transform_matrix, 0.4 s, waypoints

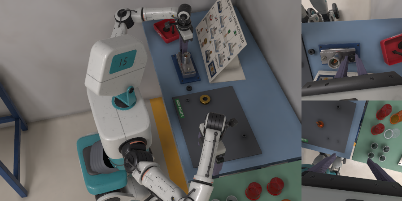R 320 -300 173, 0 0 -100, 0 -100 0, 128. L 481 372 70, 0 0 -100, 2 100 0, 27. Base. Camera -43 -844 1425, 15 57 -81, 95 -32 -4
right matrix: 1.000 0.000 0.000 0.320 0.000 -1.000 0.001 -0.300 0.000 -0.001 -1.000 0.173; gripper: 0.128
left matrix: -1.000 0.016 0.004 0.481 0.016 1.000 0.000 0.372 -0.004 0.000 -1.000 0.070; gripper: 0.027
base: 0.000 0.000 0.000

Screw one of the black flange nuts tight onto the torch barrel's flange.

right matrix: 1.000 0.000 0.000 0.319 0.000 -1.000 0.000 -0.300 0.000 0.000 -1.000 0.173
left matrix: -0.999 0.046 0.004 0.481 0.046 0.999 0.000 0.372 -0.004 0.000 -1.000 0.068; gripper: 0.042
